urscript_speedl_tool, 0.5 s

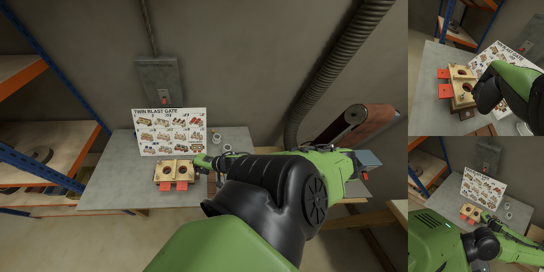R -35 621 282, -28 96 2, -79 -24 56, 0, tips 21 44 80, 17 48 125, 6 43 75, -10 40 66. Base. Head -49 52. Camera 778, 0 78 62, 100 0 0

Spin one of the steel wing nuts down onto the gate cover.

speedl(in_tool([0.026, 0.024, 0.045, -0.11, -0.13, 0.28]), a=5)
rq_move(255)
set_thumb([0.000, 0.000, 0.000])
set_index([0.000, 0.000, 0.000])
set_middle([0.000, 0.000, 0.000])
set_ring([0.000, 0.000, 0.000])
set_base([0.000, 0.000, 0.000])
set_head([0.00, 0.00])
